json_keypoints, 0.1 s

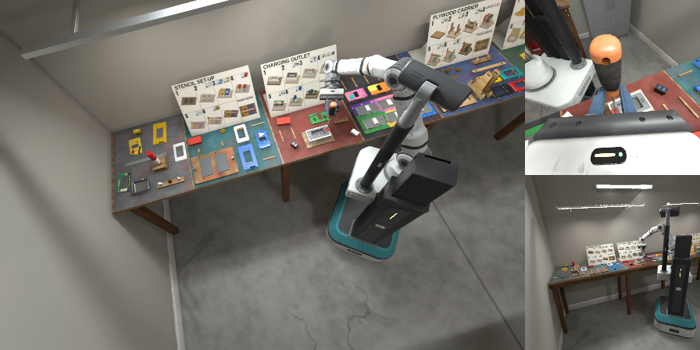R 146 422 165, -80 -27 -53, -33 94 1, 25. Base. Camera -715 314 1226, 36 25 -90, 40 -91 -9
{"arm": {"points": [242.5, 454.7, 228.4, 153.6, 400.8, 164.4, 138.8, 443.6, 165.0]}, "base": [0.0, 0.0, 0.000]}

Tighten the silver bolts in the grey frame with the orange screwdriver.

{"arm": {"points": [242.3, 454.6, 228.5, 149.2, 412.6, 164.6, 142.6, 431.5, 164.9]}}
